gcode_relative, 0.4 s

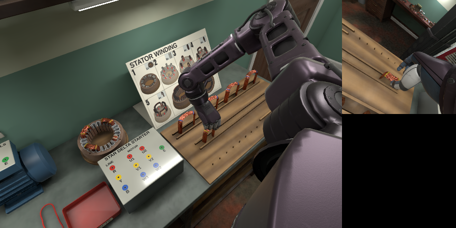R 249 -410 105, 1 -16 -99, -89 44 -9, 19, tips 12 17 104, 13 62 106, 5 37 62, -8 34 55, -18 33 50. Base. Camera 161 58 674, 32 -59 -74, -90 -43 -4

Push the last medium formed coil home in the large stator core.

G91 G1 X0.5 Y-0.2 Z-3.5 A0.1 B0.0 C0.5 S19.5
